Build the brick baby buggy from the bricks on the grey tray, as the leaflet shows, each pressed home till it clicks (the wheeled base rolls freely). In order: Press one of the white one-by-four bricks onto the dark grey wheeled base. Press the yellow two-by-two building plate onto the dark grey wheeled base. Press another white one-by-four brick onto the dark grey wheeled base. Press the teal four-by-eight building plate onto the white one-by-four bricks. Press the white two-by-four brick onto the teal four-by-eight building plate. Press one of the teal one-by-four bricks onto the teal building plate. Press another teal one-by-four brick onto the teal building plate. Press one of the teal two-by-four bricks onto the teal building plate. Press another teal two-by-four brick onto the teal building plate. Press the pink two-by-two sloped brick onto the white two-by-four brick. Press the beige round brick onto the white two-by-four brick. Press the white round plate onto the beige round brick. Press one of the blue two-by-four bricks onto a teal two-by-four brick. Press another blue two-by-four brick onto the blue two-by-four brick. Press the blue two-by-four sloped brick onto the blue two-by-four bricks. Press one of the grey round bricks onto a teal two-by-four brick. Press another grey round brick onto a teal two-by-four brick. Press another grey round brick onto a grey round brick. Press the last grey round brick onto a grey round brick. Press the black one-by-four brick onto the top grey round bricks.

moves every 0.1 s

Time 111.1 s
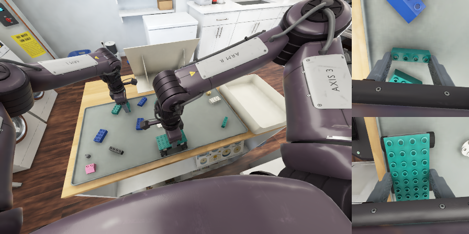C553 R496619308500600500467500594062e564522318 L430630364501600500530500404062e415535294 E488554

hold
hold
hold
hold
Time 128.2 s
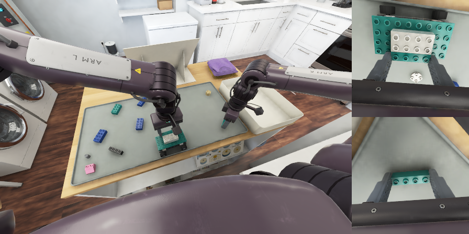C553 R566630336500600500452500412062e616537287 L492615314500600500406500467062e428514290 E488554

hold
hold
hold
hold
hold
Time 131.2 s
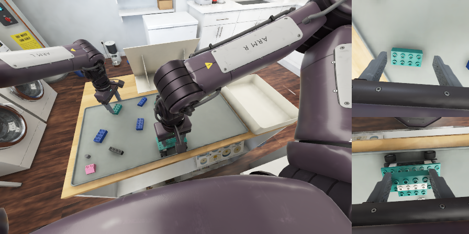C553 R498608299500600500405500468062e567514313 L418621358501600500484500401078e407528287 E488554

hold
L500499499
hold
hold
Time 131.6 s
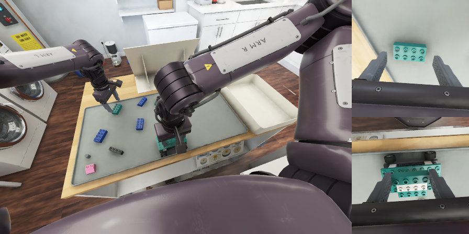C553 R498608299500600500405500468062e567514313 L416622360500600500484500401078e408529288 E488554

hold
hold
L502500499
R501500499
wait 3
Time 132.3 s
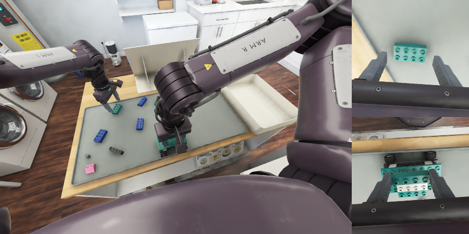C553 R498608299500600500405500468062e567514313 L417622360500600500484500401078e408529288 E488554

R500506499e496500501 L499508500
R500512499 L497517501500501500500e503515506
R499512501 L498519500e500520505
R499509503 L499515499e500517504
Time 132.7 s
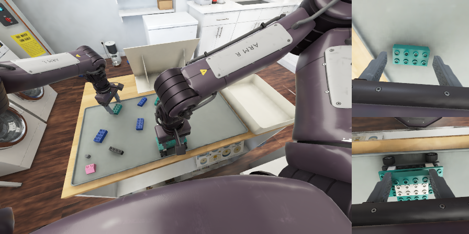C553 R498613300500600500405500468062e565515314 L416628360500600500483500401078e408533289 E488554

R499506502 L500507498e500510502
R501506500
L501499498
R501503500
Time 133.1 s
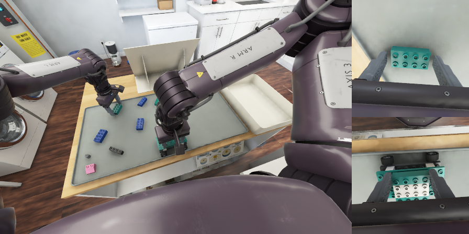C553 R498615301500600501405500468062e564516315 L416630360500600500483500401078e407536289 E488554

hold
hold
R501500498 L501499499500500500460
R501497497 L501499499500500500460
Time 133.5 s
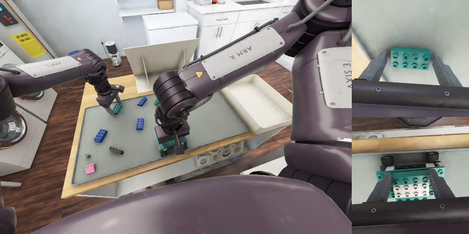C553 R498615300500600501405500467062e564516315 L416630360500600500483500401078e407536289 E488554

L501499499500500500460
R502498498
R501500499 L500498498501500500460
R500501501 L500499498501500500490
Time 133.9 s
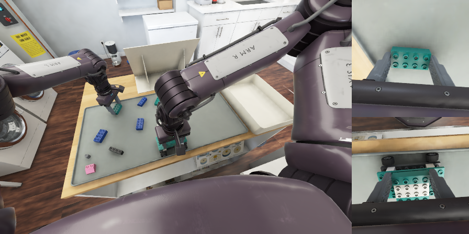C553 R498614300500600500405500468062e565516314 L416630360500600500483500401062e407535289 E488554

R500502501 L501499499500500500490
R500503500 L501500499500500500490
R501503500
R501502500
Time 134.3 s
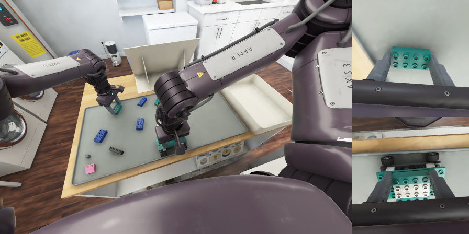C553 R498615300500600500405500467062e565517315 L416630360500600500483500401062e407536289 E488554

L501499499
hold
hold
hold
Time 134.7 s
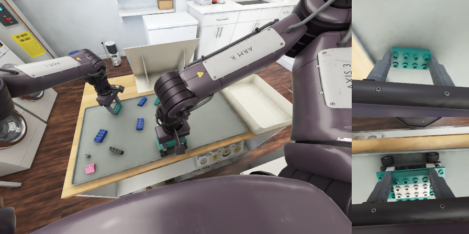C553 R498615301500600500405500467062e565517315 L416630360500600500483500401062e407536289 E488554

R500506500
R500509500
R501510501
R501511501500500500500
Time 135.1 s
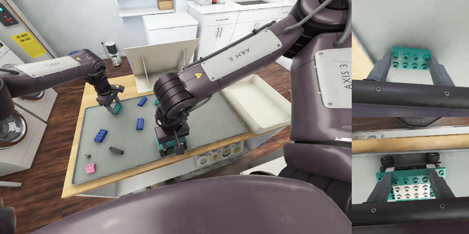C553 R497616301500600500405500467062e564517316 L416630361500600501483501401062e407536290 E488554

hold
hold
R502507501
R502504501
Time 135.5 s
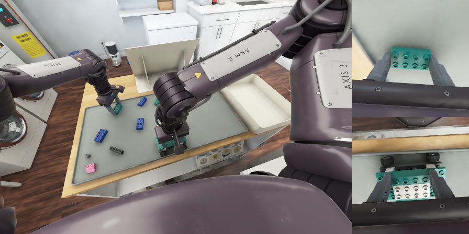C553 R497616301500600500405500467062e564518316 L416630361500600500483500401062e407536290 E488554

hold
hold
hold
hold
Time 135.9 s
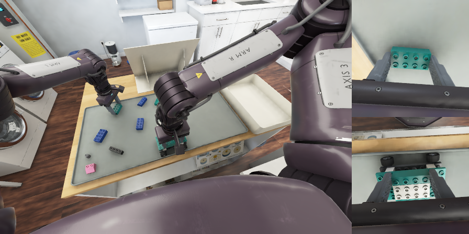C553 R497616301500600500405500467062e564517316 L416630361500600500483500401062e407536290 E488554

R501504500500500500516
hold
hold
hold
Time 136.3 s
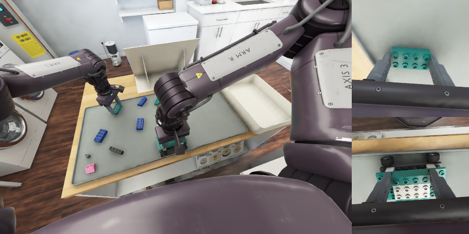C553 R498616301500600500405500467071e564518315 L416630360500600500483500401062e407536289 E488554

R500502500
L501499498500500500500
R500496498
R501485499
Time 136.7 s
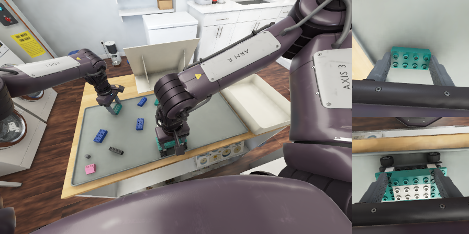C553 R498616301500600500406500467078e564518315 L416630360500600500483500401062e407536289 E488554

R500475504500502500500
R495475518500508500500
R490481533500514500500e498493497
R487493541500517500500e491499501
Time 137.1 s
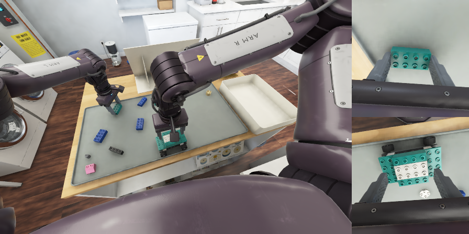C553 R495607309500600500402500478078e566514313 L416630360500600500483500401062e407536289 E488554

R487504544500518500500e486506505 L501498498
R487509545500517500500 L506491493
R487510545501517500500 L514483486500499500500
R488511544501517500500 L525482477500496500500
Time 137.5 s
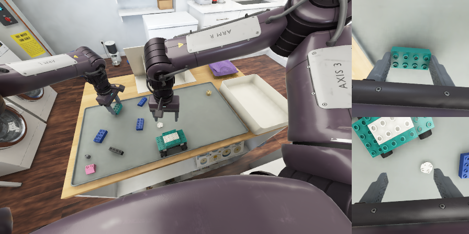C553 R489610329500600499400500505078e559517315 L419626357500600500484500401062e405533286 E488554

R488511544501518500500 L534484470500494500500
R488511544501518500500 L537486469500493500500
R487512543501517500500 L537487469499493500500
R487513543501517501500 L538489468499493500500e500489496
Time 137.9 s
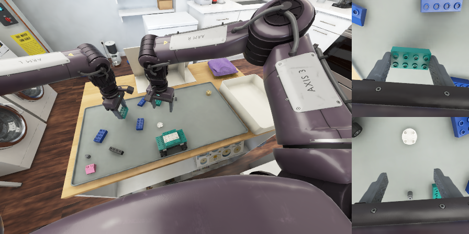C553 R484615349501600500405501532078e548524318 L434620344500600501494501400062e399529282 E488554

R487512544501517501500 L538490467499493500500e504485497
R486512545501517500500e453521496 L538490467499493500500e506488499
R487511543500516500500e445523490 L538490468500493499500e508486500
R489508535501509500500e450526487 L538489468500492499500e509487501
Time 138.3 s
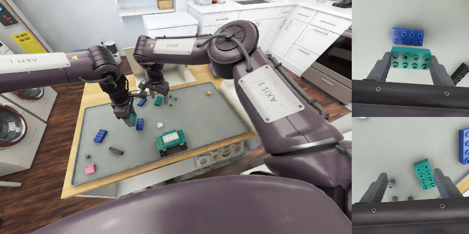C553 R478620369501600499417501555078e529532316 L450616330500600501505501400062e401522280 E488554

R491505524502508500500e459528487 L538488467499492500500e511490503
R495502511501525501500e474522491 L539488467499493500500e515486504
R499499502501543501500e488513496 L539489468500493500500e517487505
R503499499501552500500e495506498 L539490468500493500500e516492507
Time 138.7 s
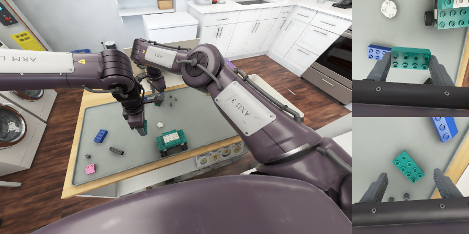C553 R475621376500600500443500582078e519540313 L467611316500600501516501401062e407516281 E488554

R502500498501553500500e497504499 L537490469499493500500e516496508
R501500498500553500500e498502499 L530491474499493499500e515498507
R502500497500548500500e498503500 L523494479500493499500
R501499497500528500500 L516498485500493500500
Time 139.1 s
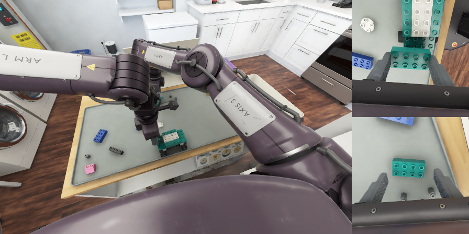C553 R475621376500600500517500598078e518540313 L480607305500600500527500404062e413514284 E488554

R501499498500510500500 L510502491500493500500
L505504496
L501503498
L500502499
